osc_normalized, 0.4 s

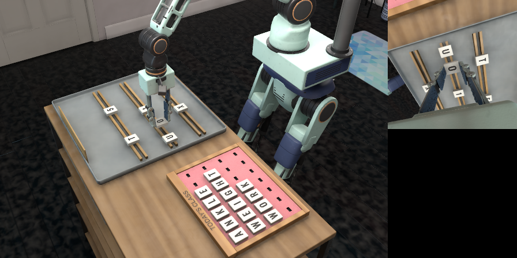R 533 -21 84, 0 0 -100, 100 0 0, 41. Base. Camera 976 943 957, -38 -65 -66, -85 52 -1

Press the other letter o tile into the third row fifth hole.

[-0.190, 0.572, -0.006, 0.000, 0.000, 0.000, 0.57, 0.000, 0.000, 0.000]
